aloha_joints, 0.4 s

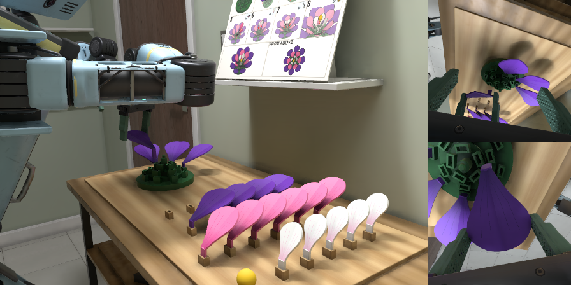R joints 115 14 -81 108 95 -90 -23, 384 35 157, -10 16 -98, -88 -47 2, 82. L joints 106 64 -58 127 108 -85 -21, 401 203 225, 2 -44 -90, 100 8 -2, 110. Torso joints 379. Base. Camera 3 -1014 351, 52 83 -21, 84 -53 -4
[1.848, 1.109, -1.016, 2.216, 1.886, -1.488, -0.360, 1.00, 2.013, 0.240, -1.407, 1.892, 1.650, -1.566, -0.407, 0.75, 0.379, 0.000, 0.000, 0.000]

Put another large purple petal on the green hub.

[1.851, 1.109, -1.014, 2.215, 1.888, -1.490, -0.360, 1.00, 2.000, 0.099, -1.442, 1.819, 1.654, -1.559, -0.634, 0.66, 0.378, 0.000, 0.000, 0.000]
